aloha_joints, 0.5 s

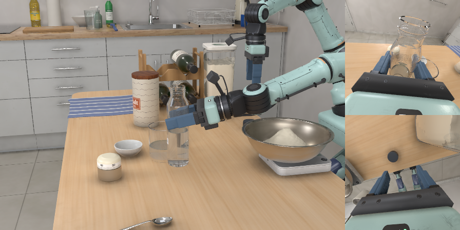R joints -41 19 -14 88 -19 74 -141, 346 -51 170, 0 0 -100, -13 -99 0, 72. L joints 14 48 9 48 72 19 76, 701 280 149, 93 -25 -26, -26 -97 0, 61. Torso joints 184. Camera 895 1299 481, -18 -94 -29, -98 19 -1
[0.246, 0.833, 0.160, 0.843, 1.255, 0.339, 1.329, 0.64, -0.723, 0.333, -0.249, 1.529, -0.331, 1.290, -2.464, 0.77, 0.184]

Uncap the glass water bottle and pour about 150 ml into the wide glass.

[0.289, 0.874, 0.193, 0.822, 1.280, 0.356, 1.267, 0.54, -0.723, 0.332, -0.249, 1.531, -0.332, 1.289, -2.463, 0.77, 0.184]
